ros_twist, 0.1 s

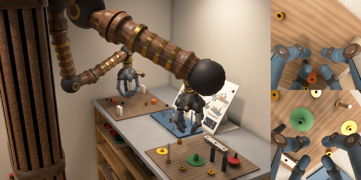R 540 -235 161, 0 0 -100, 0 100 0, 40, tips 0 -30 179, 30 0 179, 0 30 179, -30 0 179. L 529 396 107, 1 -1 -100, -18 -98 1, 33, tips 0 26 179, 26 0 178, 0 -26 179, -27 0 179. Base. Camera -222 -1219 826, 41 83 -36, 89 -45 -1

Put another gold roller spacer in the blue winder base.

right_twist: {linear: {x: 0.002, y: 0.003, z: -0.001}, angular: {x: 0.00, y: 0.00, z: 0.00}}
right_gripper: {position: 0.039}
right_thumb: {thumb_x: 0.000, thumb_y: 0.000, thumb_z: 0.000}
right_index: {index_x: 0.000, index_y: 0.000, index_z: 0.000}
right_middle: {middle_x: 0.000, middle_y: 0.000, middle_z: 0.000}
right_ring: {ring_x: 0.000, ring_y: 0.000, ring_z: 0.000}
left_twist: {linear: {x: -0.097, y: 0.222, z: -0.012}, angular: {x: 0.00, y: 0.04, z: -0.31}}
left_gripper: {position: 0.033}
left_thumb: {thumb_x: 0.000, thumb_y: 0.000, thumb_z: 0.000}
left_index: {index_x: 0.000, index_y: 0.000, index_z: 0.000}
left_middle: {middle_x: 0.000, middle_y: 0.000, middle_z: 0.000}
left_ring: {ring_x: 0.000, ring_y: 0.000, ring_z: 0.000}
cmd_vel: {linear: {x: 0.000, y: 0.000}, angular: {z: 0.00}}
